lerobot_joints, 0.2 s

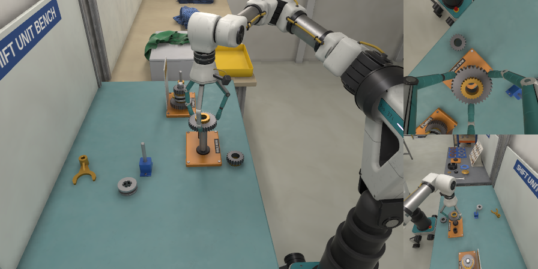R joints 121 60 -102 124 107 -93 47, 491 -258 151, -1 -1 -100, 96 27 -1, 84, tips 0 -43 198, 41 26 199, -45 27 199. Torso joints 304. Base. Camera 525 551 723, -3 -79 -62, -100 3 0
{"j1.pos": 120.8, "j2.pos": 60.4, "j3.pos": -102.1, "j4.pos": 124.2, "j5.pos": 106.8, "j6.pos": -92.7, "j7.pos": 47.0, "grip.pos": 48, "thumb_x.pos": 0.0, "thumb_y.pos": -43.5, "thumb_z.pos": 198.0, "index_x.pos": 40.9, "index_y.pos": 25.6, "index_z.pos": 199.1, "middle_x.pos": -45.3, "middle_y.pos": 27.2, "middle_z.pos": 199.3, "t1.pos": 303.6, "forward.pos": 0.0, "left.pos": 0.0, "turn_left.pos": 0.0}

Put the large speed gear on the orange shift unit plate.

{"j1.pos": 120.1, "j2.pos": 61.2, "j3.pos": -102.4, "j4.pos": 125.2, "j5.pos": 105.8, "j6.pos": -92.1, "j7.pos": 47.2, "grip.pos": 39, "thumb_x.pos": 0.0, "thumb_y.pos": -7.9, "thumb_z.pos": 189.5, "index_x.pos": -13.1, "index_y.pos": 0.5, "index_z.pos": 181.1, "middle_x.pos": 9.2, "middle_y.pos": -2.6, "middle_z.pos": 182.3, "t1.pos": 303.8, "forward.pos": 0.0, "left.pos": 0.0, "turn_left.pos": 0.0}
